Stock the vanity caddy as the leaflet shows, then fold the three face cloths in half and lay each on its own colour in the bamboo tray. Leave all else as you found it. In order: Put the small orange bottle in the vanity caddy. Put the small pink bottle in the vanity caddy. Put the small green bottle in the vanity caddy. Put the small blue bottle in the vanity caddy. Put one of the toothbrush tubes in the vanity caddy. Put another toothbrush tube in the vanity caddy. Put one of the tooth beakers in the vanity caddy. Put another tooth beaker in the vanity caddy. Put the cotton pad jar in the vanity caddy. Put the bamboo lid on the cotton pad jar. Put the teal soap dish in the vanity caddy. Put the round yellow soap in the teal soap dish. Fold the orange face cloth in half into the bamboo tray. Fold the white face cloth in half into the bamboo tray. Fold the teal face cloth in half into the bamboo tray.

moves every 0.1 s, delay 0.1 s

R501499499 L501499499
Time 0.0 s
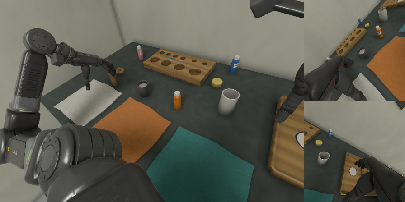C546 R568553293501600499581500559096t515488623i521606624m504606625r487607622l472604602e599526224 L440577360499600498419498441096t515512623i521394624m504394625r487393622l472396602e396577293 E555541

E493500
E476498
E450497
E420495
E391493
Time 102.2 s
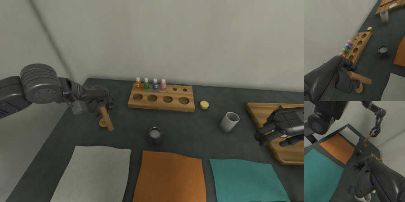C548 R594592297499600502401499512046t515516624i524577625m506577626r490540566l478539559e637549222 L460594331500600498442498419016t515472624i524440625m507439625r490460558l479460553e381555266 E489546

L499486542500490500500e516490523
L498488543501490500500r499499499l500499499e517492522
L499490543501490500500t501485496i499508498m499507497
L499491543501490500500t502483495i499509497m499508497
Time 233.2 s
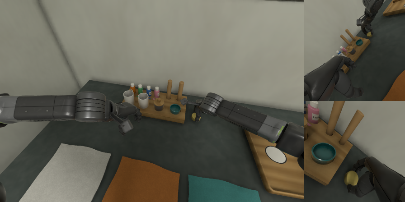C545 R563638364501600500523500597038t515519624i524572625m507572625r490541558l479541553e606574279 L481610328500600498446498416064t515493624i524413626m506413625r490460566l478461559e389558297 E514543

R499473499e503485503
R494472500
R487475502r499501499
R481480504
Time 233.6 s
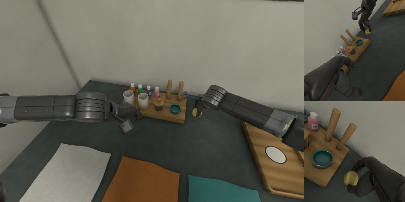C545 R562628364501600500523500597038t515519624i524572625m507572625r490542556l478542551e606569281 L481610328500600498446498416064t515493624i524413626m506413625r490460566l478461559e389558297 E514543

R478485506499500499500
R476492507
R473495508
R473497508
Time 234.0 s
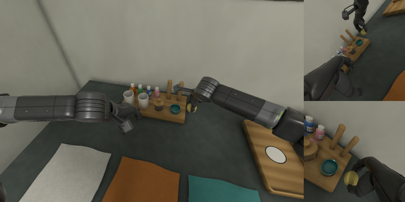C545 R552623367502600499523501597038t515519624i524572625m507572625r490542556l478542551e598568286 L481610328500600498446498416064t515493624i524413626m506413625r490460566l478461559e389558297 E514543

R472498507e477498513
R473501507e476499512
R474503507501500500500e476501510
R481506505
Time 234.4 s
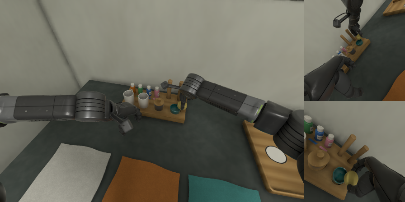C545 R541623370502600499523500597038t515519624i524572625m507572625r490542556l478542551e589567291 L481609327500600498446498416064t515493624i524413626m506413625r490460566l478461559e389558297 E514543

R488507503
R495505501 L501499498
hold
hold
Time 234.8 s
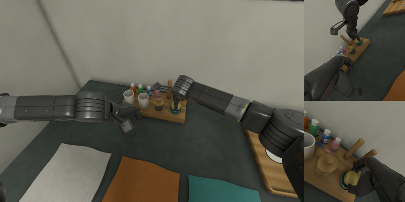C545 R536626372502600500523500597038t515519624i524572625m507572625r490542556l478542551e585569292 L482609327500600498446498416064t515493624i524413626m506413625r490460566l478461559e390558297 E514543

hold
R501499499
R501501499
R501503499
R501504499
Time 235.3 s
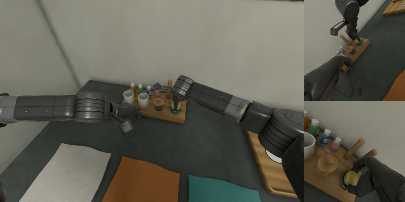C545 R536626372502600500523500597038t515519624i524572625m507572625r490542556l478542551e585569292 L482609327500600498446498416064t515493624i524413626m506413625r490460566l478461559e390558297 E514543

R501504499
R501504499
R501503498
hold
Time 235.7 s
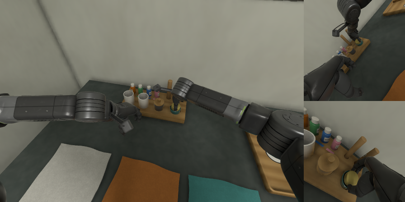C545 R536628372502600500523500597038t515519624i524572625m507572625r490542556l478542551e585570292 L482609327500600498446498416064t515493624i524413626m506413625r490460566l478461559e390558297 E514543

R501500499
Rt502516497i499493499r500501500
hold
hold
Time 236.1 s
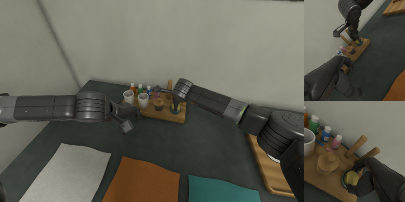C545 R536629372502600500523500597038t516519624i524572625m507572625r490543556l478542551e585571292 L482609327500600498446498416064t515493624i524413626m506413625r490460566l478461559e390558297 E514543

Rt501508499i500496499m500496499
Rt499500500i500499500m500499500r500499500
Rt499499500i500501500m500501500
Rt499499500i500502500m500502500
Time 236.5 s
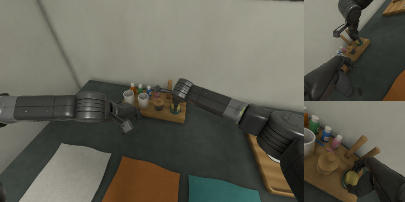C545 R536629372502600500523500597040t516518624i524573625m507572626r490543556l478542551e585571292 L482609327500600498446498416064t515493624i524413626m506413625r490460566l478461559e390558297 E514543

Rt500499500i500503500m500503500
Rt500498500i500503500m500503500
Rt500492500i500508500m500510500r500500503l500499503
Rt500494500r500499504
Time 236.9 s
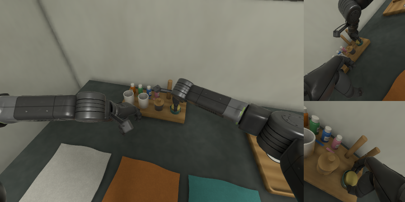C545 R536629372502600500523500597045t515516624i524576625m507576626r490542556l478542551e585571292 L482609327500600498446498416064t515493624i524413626m506413625r490460566l478461559e390558297 E514543

Ri500506500r500498507l501498506
hold
Rr500499504l500500503
Rr500500502l500500502
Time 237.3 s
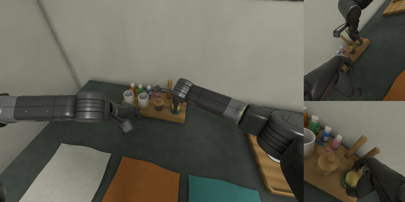C545 R536629372502600500523500597058t515511624i524583625m507584626r490540563l479539557e585571292 L482609327500600498446498416064t515493624i524413626m506413625r490460566l478461559e390558297 E514543

Rr500500502l500500502
Rr500500502
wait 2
R501489498
R501478497
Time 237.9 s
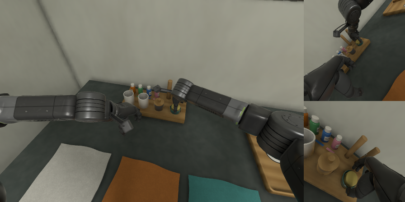C545 R536629372502600500523500597058t515510624i524583625m507584626r490540566l479539559e585570292 L482609327500600498446498416064t515493624i524413626m506413625r490460566l478461559e390558297 E514543

R503470489
R506470478
R509474469e526486491
R511480462e529489488
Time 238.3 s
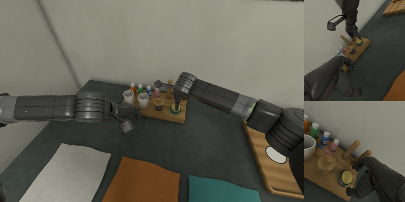C545 R538617366502600500523499597058t515510624i524583625m507584626r490540566l479540559e593565290 L482609327500600498446498416064t515493624i524413626m506413625r490460566l478461559e390558297 E514543

R513486457499498500500e532493485
R514491455499496500500e533498481
R516493456500495500500e533498479
R517494456500495501500e532497476
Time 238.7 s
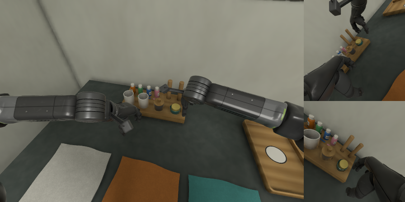C545 R543612349502600500520499598058t515510624i524583625m507584626r490540566l479540559e606563283 L482610327500600498446498416064t515493624i524413626m506413625r490460566l478461559e389558297 E514543

R518496456499495500500
R518494457499494500500
R519497457499494500500
R519498457499495500500
